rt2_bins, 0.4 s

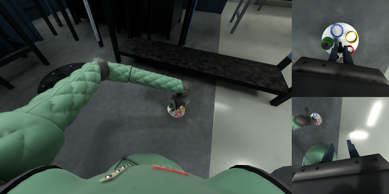R 462 -514 615, 0 1 -100, -8 -100 -1, 41. L 597 -240 103, 0 -1 -100, -71 -70 0, 17. Base. Head 0 52. Camera 128 -2 826, 61 0 -79, 0 -100 0

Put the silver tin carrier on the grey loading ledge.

0 128 128 128 128 128 128 160 108 128 198 128 128 128 253 128 128 128 128 128
